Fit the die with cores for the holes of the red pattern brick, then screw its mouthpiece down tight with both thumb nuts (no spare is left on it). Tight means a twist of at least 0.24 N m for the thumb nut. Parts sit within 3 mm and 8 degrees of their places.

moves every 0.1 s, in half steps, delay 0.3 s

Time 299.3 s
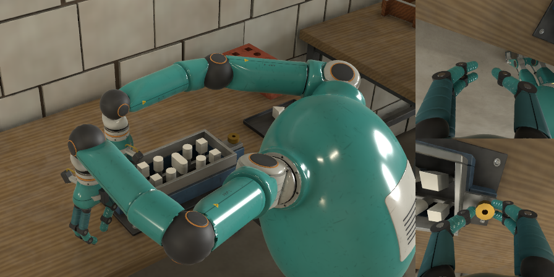C535 R450777596500600500438500421027t500477645i512520646m488521647e510721641 L446756527501600500562500579024t500521646i512480646m488480647e496710474

Rt500499500i500504500m500503499
hold
Rt500499500
R500500500500490500500
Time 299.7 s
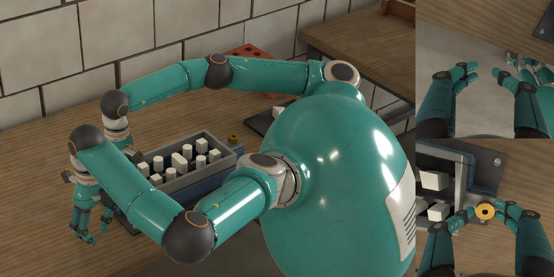C535 R450777596500600500438500421035t500473645i512524646m488526647e510721641 L446756527501600500562500579024t500521646i512480646m488480647e496710474

R500500500500474500500
R500500500500448500500
R500500500500418500500
R500500500500402500500
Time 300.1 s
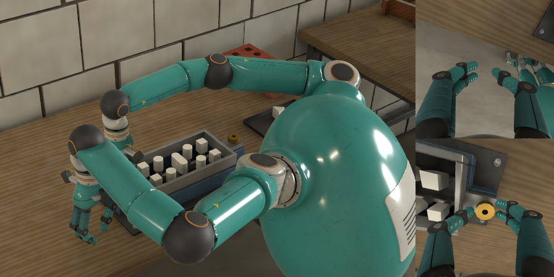C535 R450777596500600500443500418038t500472645i512527646m488528646e510721641 L446756527501600500562500579024t500521646i512480646m488480647e496710474

R500500500500396500500
R500498500500394500500
R500498500500396500500
R500500500500396500500
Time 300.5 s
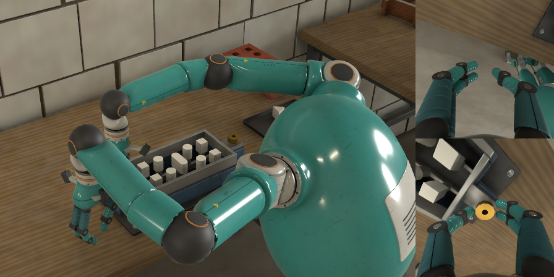C535 R450777596500600500490500400038t500472645i512527646m488528646e509722641 L446756527501600500562500579024t500521646i512480646m488480647e496710474

R500502500500394500500
R502500501500394500500
R502500501500396500500
R500500500500396500500
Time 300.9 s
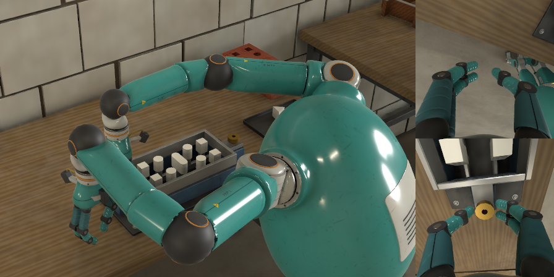C535 R450777596500600500563500422038t500472645i512527646m488528646e509722641 L446756527501600500562500579024t500521646i512480646m488480647e496710474

R500500500500394500500
R500500500500396500500
R500500500500394500500
R498500499500394500500
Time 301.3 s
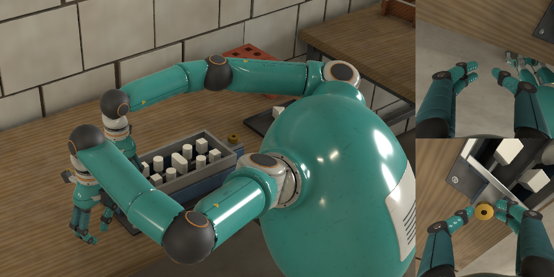C535 R450777596500600500600500499038t500472645i512527646m488528646e509723641 L446756527501600500562500579024t500521646i512480646m488480647e496710474

R498500499499396502500
R500500500499396502500
R499500502500394500500
R500500500500394500500
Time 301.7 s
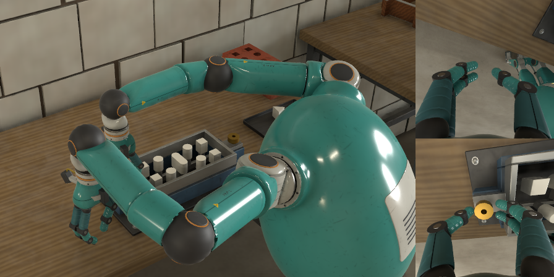C535 R450777596501600500571500570038t500472645i512527646m488528646e509723641 L446756527501600500562500579024t500521646i512480646m488480647e496710474

R501500498500396500500
R500500500500396500500
R500500500500394500500
R502500501500394500500
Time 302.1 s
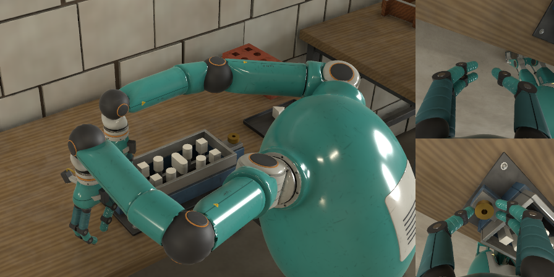C535 R450777596500600500501500600038t500472645i512527646m488528646e509723641 L446756527501600500562500579024t500521646i512480646m488480647e496710474

R502500501500394500500
R499500502500396500500
R500500500500396500500
R500500500500396500500
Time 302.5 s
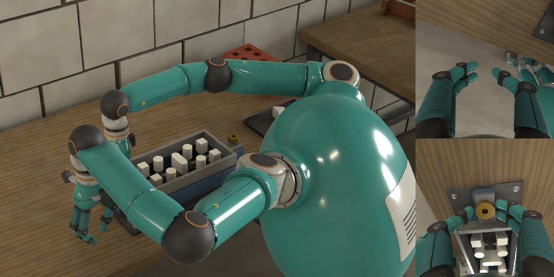C535 R450777596500600500438500578038t500472645i512527646m488528646e509724641 L446756527501600500562500579024t500521646i512480646m488480647e496710474

R500500500500396500500
R500500500500410500500
R500500500500438500500
R500500500500466500500
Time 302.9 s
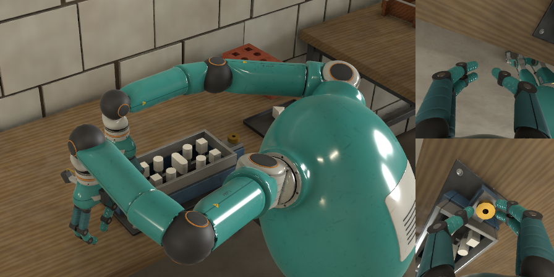C535 R450777596500600500400500503038t500472645i512527646m488528646e509724641 L446756527501600500562500579024t500521646i512480646m488480647e496710474

R498500499500486500500
hold
hold
hold
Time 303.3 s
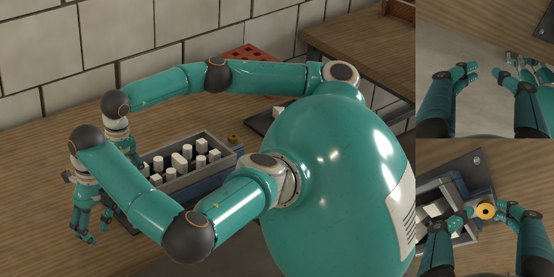C535 R450777596500600500407500463038t500472645i512527646m488528646e509724641 L446756527501600500562500579024t500521646i512480646m488480647e496710474

Rt500504500i500496500m500496500
hold
Rt500504500i500496500m500496500
Rt500504500i500496500m500496500
Rt500499500i500496500m500496500
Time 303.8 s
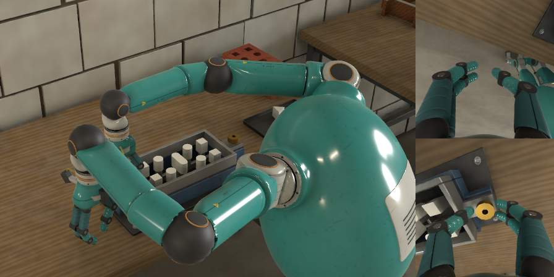C535 R450777596500600500407500463036t500473645i512526646m488527646e509724641 L446756527501600500562500579024t500521646i512480646m488480647e496710474

R500500500i500496500m500496500
Ri500496500m500496500
Ri500501500m500501500
Rt500505499i500498499m500498499
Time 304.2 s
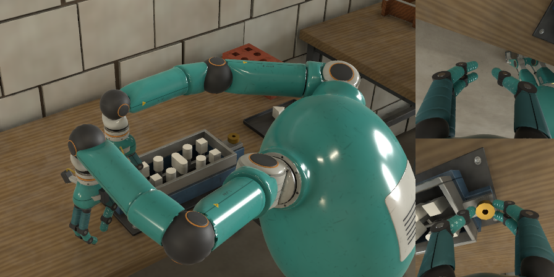C535 R450777596500600500407500463028t500475645i512520646m488521646e509724641 L446756527501600500562500579024t500521646i512480646m488480647e496710474

Rt500508498i500495498m500495498
Rt500510497i500493498m500493498
hold
R500500500500510500500t500508498i500493498m500493498
R500500500500526500500
R500500500500552500500
R500500500500582500500
R500500500500600500500
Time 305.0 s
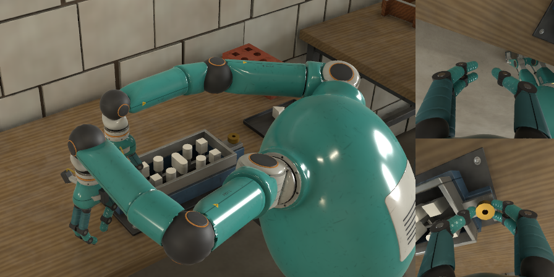C535 R450777596500600500405500468025t500477645i512519646m488520646e509724641 L446756527501600500562500579024t500521646i512480646m488480647e496710474

R500500500500604500500
R500500500500604500500
R500500500500604500500
R500500500500604500500
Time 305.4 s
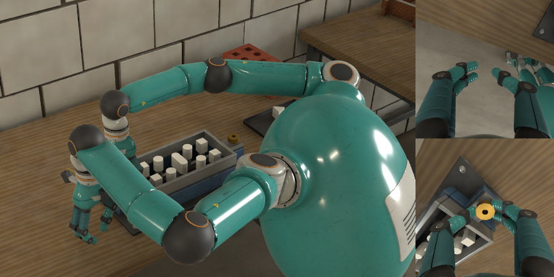C535 R450777595500600500404500528025t500477645i512519646m488520646e509724641 L446756527501600500562500579024t500521646i512480646m488480647e496710474

R500498500500606500500
R502498501500606500500
R502500501500606500500e499506504
R502500501500604500500
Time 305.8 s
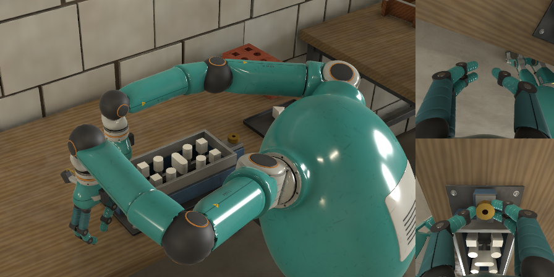C535 R450777595500600500443500582025t500477645i512519646m488520646e509723640 L446756527501600500562500579024t500521646i512480646m488480647e496710474

R502498501500604500500
R502498501500606500500
R502498501500606500500
R502498501500606500500
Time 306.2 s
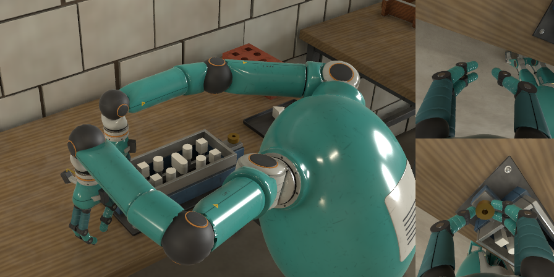C535 R450777596500600500517500598025t500477645i512519646m488520646e509724641 L446756527501600500562500579024t500521646i512480646m488480647e496710474

R503498500501606498500
R503498500501606498500
R503498500500604500500
R502498501500604500500
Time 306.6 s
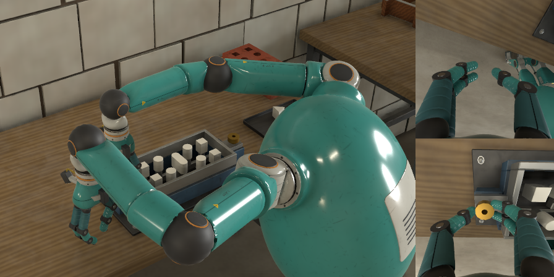C535 R450777596500600500582500557025t500477645i512518646m488519646e509723641 L446756527501600500562500579024t500521646i512480646m488480647e496710474

R503498500500606500500
R501498498500606500500t500510497i500495499
R501498498500604500500
R500498500500604500500t500509497i500496499m500495499
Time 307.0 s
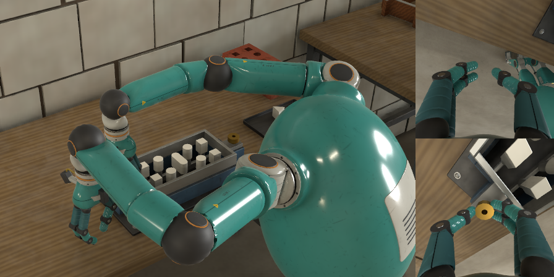C535 R450777596500600500596500474025t500477645i512518646m488519646e509723641 L446756527501600500562500579024t500521646i512480646m488480647e496710474

R500498500500606500500
R500498500500606500500
R500498500500604500500t500506498i500497499
R500498500500604500500
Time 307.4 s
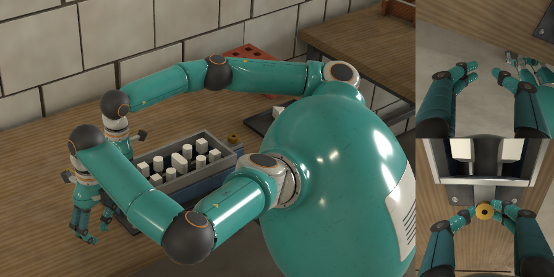C535 R450777596500600500558500419025t500477645i512518646m488520646e509722641 L446756527501600500562500579024t500521646i512480646m488480647e496710474

R502498501500606500500
R502498501500590500500
R500498500500562500500
R500500500500534500500t500507498i500495499m500493498
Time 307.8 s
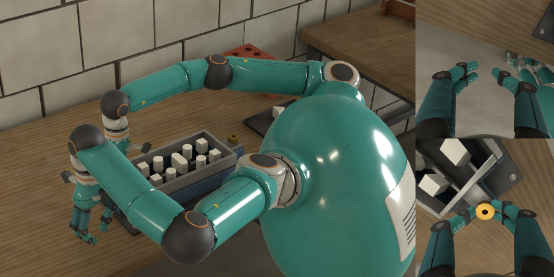C535 R450777596500600500475500403025t500477645i512519646m488520646e509721641 L446756527501600500562500579024t500521646i512480646m488480647e496710474

R500500500500514500500
hold
Ri500495498m500492498
hold
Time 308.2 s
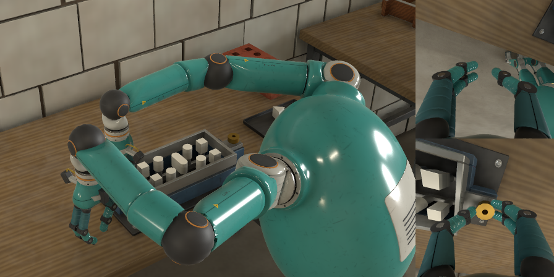C535 R450777596500600500439500420025t500477645i512519646m488520647e510721641 L446756527501600500562500579024t500521646i512480646m488480647e496710474

R499500502t500504499i500498499m500496499
Rt500501500i500500501m500501500
R499502502500490500500t500499500i500502500m500502500
R499502502500474500500t500497500i500503500m500503500
R499502502500448500500t500496500i500504500m500504500
R500500500500418500500t500495500i500507500m500505500
R501500498500400500500t500497500
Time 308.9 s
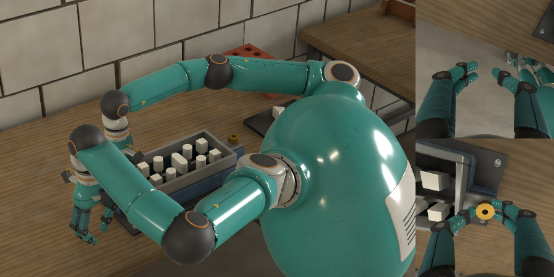C535 R450777596500600500443500418028t500476645i512520647m488522647e510721641 L446756527501600500562500579024t500521646i512480646m488480647e496710474

R501500498500396500500t500499500
R501500498500396500500
R500500500500394500500
R500500500500394500500
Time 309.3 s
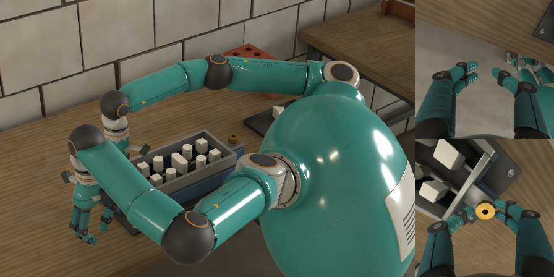C535 R450778596500600500500500400038t500471645i512527647m488527647e509722641 L446756527501600500562500579024t500521646i512480646m488480647e496710474

R500500500500396500500
R501500498500396500500
R500500500500394500500
R500500500500394500500
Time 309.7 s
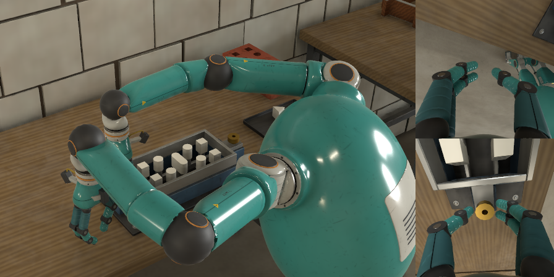C535 R450777596500600500571500429038t500472645i512528647m488527647e509722641 L446756527501600500562500579024t500521646i512480646m488480647e496710474

R498500499500396500500
R498500499500394500500
R500500500500396500500
R502500501500396500500
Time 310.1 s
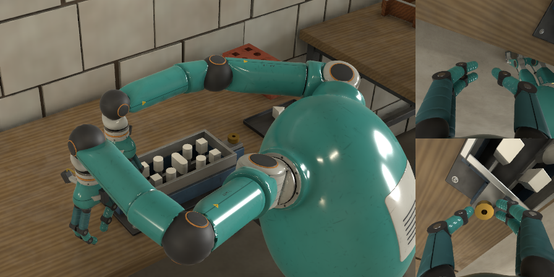C535 R450777596500600500599500490038t500472645i512528647m488527647e509723641 L446756527501600500562500579024t500521646i512480646m488480647e496710474

R500500500500394500500
R500500500500394500500
R500500500500396500500
R500500500500396500500
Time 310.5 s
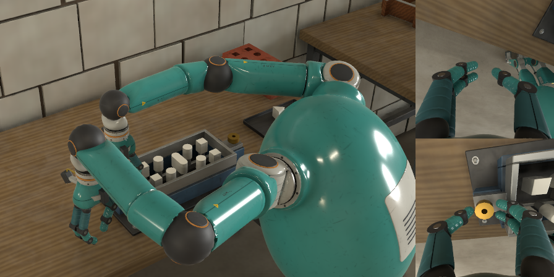C535 R450777596500600500578500563038t500472645i512528647m488527647e509723641 L446756527501600500562500579024t500521646i512480646m488480647e496710474

R500500500500396500500
R500500500500396500500
R500500500500394500500
R500500500498394499500
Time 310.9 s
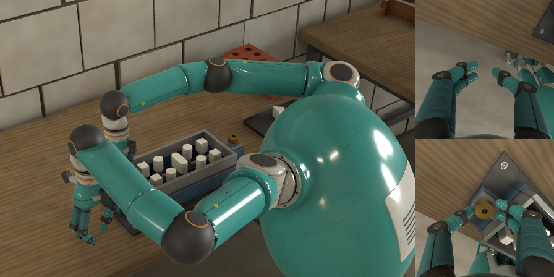C535 R450778595500600500501500600038t500472645i512528647m488527647e509724640 L446756527501600500562500579024t500521646i512480646m488480647e496710474

R500500500498396499500
R500500500500396500500
R500500500500394500500
R500500500500396500500
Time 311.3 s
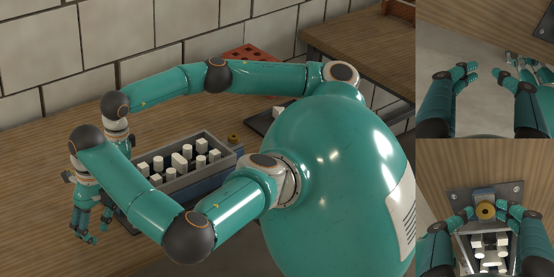C535 R450778595500600500438500578038t500472645i512528647m488527647e509724641 L446756527501600500562500579024t500521646i512480646m488480647e496710474

R500500500500394500500
R500500500500410500500
R500500500500438500500
R500500500500466500500
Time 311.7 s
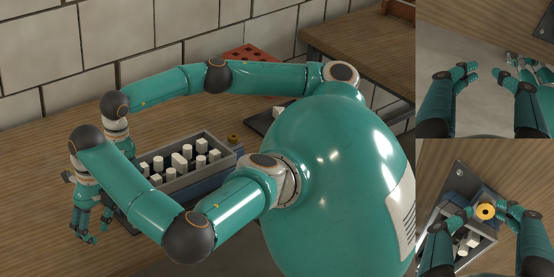C535 R450778595500600500400500503038t500472645i512528647m488527647e509724640 L446756527501600500562500579024t500521646i512480646m488480647e496710474

hold
hold
R500500500500500500500
hold
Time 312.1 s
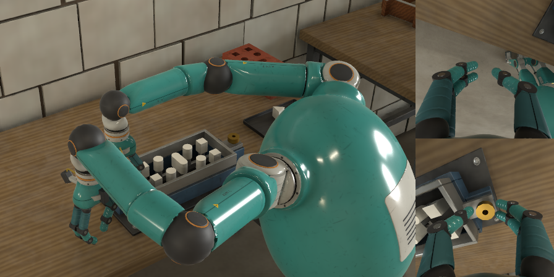C535 R450778595500600500407500464038t500472645i512528647m488527647e509724641 L446756527501600500562500579024t500521646i512480646m488480647e496710474

hold
Rt500505500i500495500m500495500
hold
Rt500505500i500495500m500495500
Rt500505500i500495500m500495500
Rt500499500i500495500m500495500
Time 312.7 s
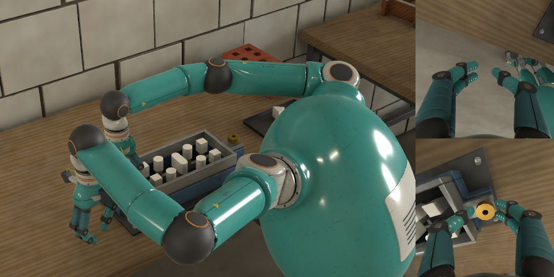C535 R450778595500600500407500463034t500474645i512525647m488525647e509724641 L446756527501600500562500579024t500521646i512480646m488480647e496710474

Rt500499500i500495500m500498500
R499500502500510500500t500503499i500498499m500498499
R499500502500526500500t500509498i500497498m500496498
R502500501500552500500t500512497i500494498m500493498
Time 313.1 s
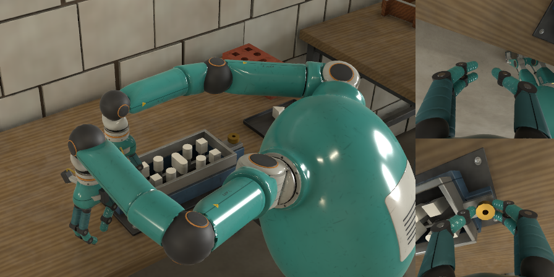C535 R450778595500600500407500463028t500476646i512521647m488521647e509724641 L446756527501600500562500579024t500521646i512480646m488480647e496710474

R500500500500582500500t500508498i500496499m500495499
R499500502500598500500
R499500502500604500500
R499500502500606500500
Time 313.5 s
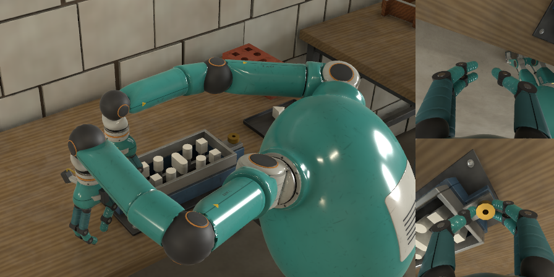C535 R450778595500600500400500500025t500478645i512520647m488520647e509724641 L446756527501600500562500579024t500521646i512480646m488480647e496710474

R499500502500606500500t500508497i500494498m500494498
R502500501500606500500t500509497m500493498
R502500501500606500500t500510497i500493498
R502500501500606500500
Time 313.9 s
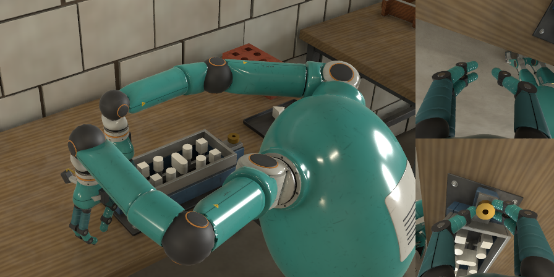C535 R450778595500600500422500562025t500478646i512520647m488520647e509724641 L446756527501600500562500579024t500521646i512480646m488480647e496710474

R500500503500606500500e499506502
R500498503501604498500
R502498501501606498500
R502500501500604500500
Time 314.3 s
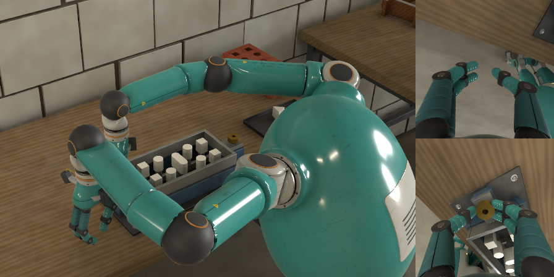C535 R450778595500600500498500600025t500477646i512520646m488520647e509724641 L446756527501600500562500579024t500521646i512480646m488480647e496710474

R503500503500604500500
R503500503501606498500
R503500500501606498500
R503500500500604500500
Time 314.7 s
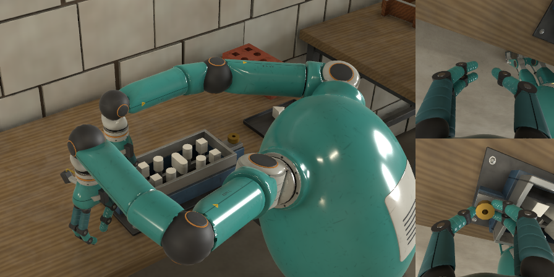C535 R450778596500600499569501572025t500477646i512519646m488519647e509724641 L446756527501600500562500579024t500521646i512480646m488480647e496710474

R503498500500604500500
R503498500501606498500
R503500500501604498500
R503500500500606500500
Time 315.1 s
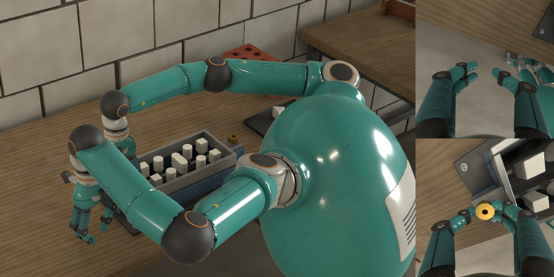C535 R450778596500600500599500512025t500477646i512519646m488519647e509723641 L446756527501600500562500579024t500521646i512480646m488480647e496710474

R503498500500604500500
R503498500500606500500
R501498498500604500500
R501498498500606500500
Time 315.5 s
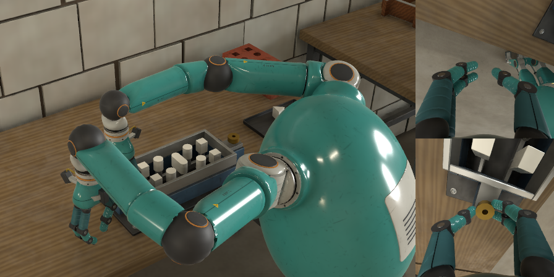C535 R450778596500600500579500439025t500477646i512519646m488519647e509723641 L446756527501600500562500579024t500521646i512480646m488480647e496710474

R503498500500606500500t500510497i500496499m500495499
R503498500498606499500t500508497i500497499m500496499
R501498498498604499500
R501498498500588500500t500509497i500495498m500494498
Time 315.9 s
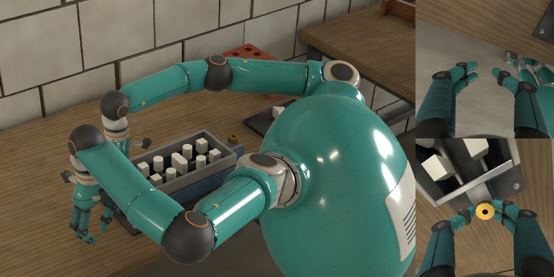C535 R450778596500600500513500401025t500477646i512519647m488520647e509722641 L446756527501600500562500579024t500521646i512480646m488480647e496710474

R501498498500562500500t500507498i500495499m500495498
R498498499500536500500
Ri500496499
hold
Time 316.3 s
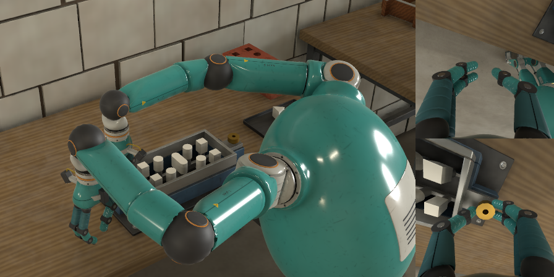C535 R450778596500600500443500417025t500478645i512520647m488520647e510721641 L446756527501600500562500579024t500521646i512480646m488480647e496710474

hold
R500500500t500504499i500498499m500498499
R501500498500498500500t500501500i500499500m500500501
R500500497500482500500t500498500i500502500m500501500
R500500497500462500500t500497500i500503500m500503500
R500502500500432500500t500496500i500504500m500504500
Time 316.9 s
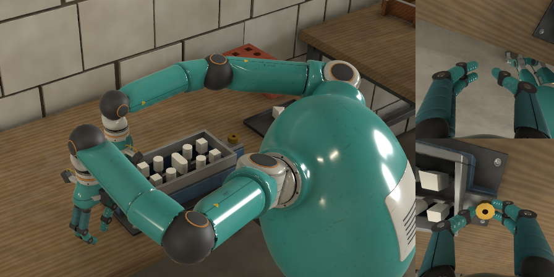C535 R450778596500600500438500421026t500477646i512520647m488520647e510721641 L446756527501600500562500579024t500521646i512480646m488480647e496710474

R502502501500408500500t500496500i500506500m500506500
R502500501500398500500t500498500
R500500500500394500500
R500500500500394500500
